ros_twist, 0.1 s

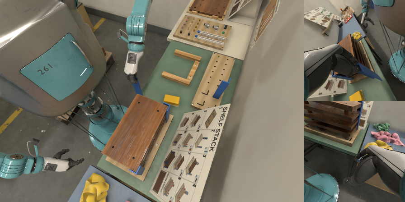R 217 -251 54, -20 46 -87, 98 13 -16, 49, tips 15 4 124, 15 92 126, 6 43 72. L 275 181 227, 0 0 -100, -39 92 0, 0, tips 16 -38 124, 22 -53 125, 4 -53 126. Base. Camera 615 -79 808, -31 33 -89, 80 59 -6

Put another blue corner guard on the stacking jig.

right_twist: {linear: {x: 0.000, y: 0.000, z: 0.000}, angular: {x: 0.00, y: 0.00, z: 0.00}}
right_gripper: {position: 0.048}
right_thumb: {thumb_x: 0.000, thumb_y: 0.000, thumb_z: 0.000}
right_index: {index_x: 0.000, index_y: 0.000, index_z: 0.000}
right_middle: {middle_x: 0.000, middle_y: 0.000, middle_z: 0.000}
left_twist: {linear: {x: -0.006, y: -0.213, z: -0.006}, angular: {x: -0.02, y: 0.12, z: -0.34}}
left_gripper: {position: 0.000}
left_thumb: {thumb_x: 0.000, thumb_y: 0.000, thumb_z: 0.000}
left_index: {index_x: 0.000, index_y: 0.000, index_z: 0.000}
left_middle: {middle_x: 0.000, middle_y: 0.000, middle_z: 0.000}
cmd_vel: {linear: {x: 0.000, y: 0.000}, angular: {z: 0.00}}
